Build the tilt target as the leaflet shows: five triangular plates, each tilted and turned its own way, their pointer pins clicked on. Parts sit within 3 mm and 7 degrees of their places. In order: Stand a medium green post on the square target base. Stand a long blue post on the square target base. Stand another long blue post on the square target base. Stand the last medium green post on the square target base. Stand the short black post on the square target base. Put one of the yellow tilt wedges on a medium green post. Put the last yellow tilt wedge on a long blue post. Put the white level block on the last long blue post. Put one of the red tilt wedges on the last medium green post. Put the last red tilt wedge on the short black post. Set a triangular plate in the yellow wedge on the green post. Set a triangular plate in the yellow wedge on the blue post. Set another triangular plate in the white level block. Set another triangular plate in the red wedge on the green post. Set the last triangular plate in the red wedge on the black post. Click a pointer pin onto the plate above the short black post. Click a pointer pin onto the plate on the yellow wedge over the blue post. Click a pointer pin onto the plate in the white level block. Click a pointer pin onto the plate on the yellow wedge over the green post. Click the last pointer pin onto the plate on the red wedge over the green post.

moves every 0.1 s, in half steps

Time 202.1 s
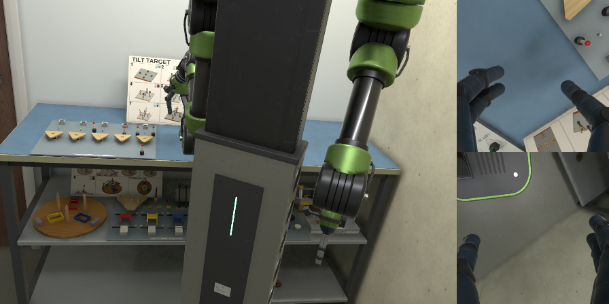C525 R598688499507598519535479591126t500425646i512574647m488574647e571600430 L464635615500600500422500563068t500543645i512458647m488458647e490623531

B505487500
L503498499 B508478500
B508478500
B505488499
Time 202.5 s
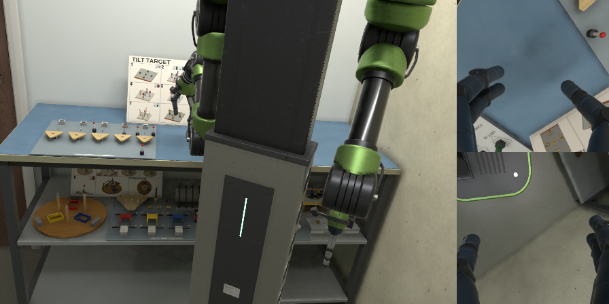C525 R604688499508598519535479591126t500425646i512574647m488574647e578600430 L470635615500600500422500563068t500543645i512458647m488458647e497623531

hold
hold
hold
hold
